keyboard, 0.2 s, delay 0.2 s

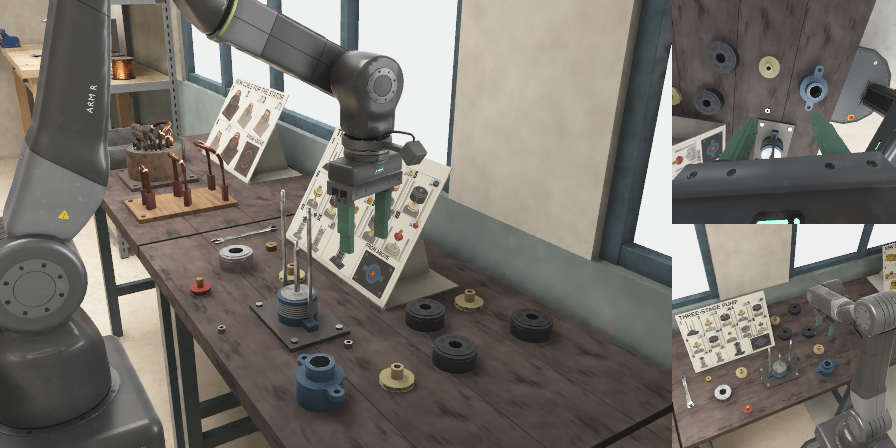R 42 357 847, -1 100 -1, -68 -1 -73, 66. Base. Camera 606, 0 37 93, 100 0 0

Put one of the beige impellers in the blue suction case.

> d15 f37 s3 e6 x11
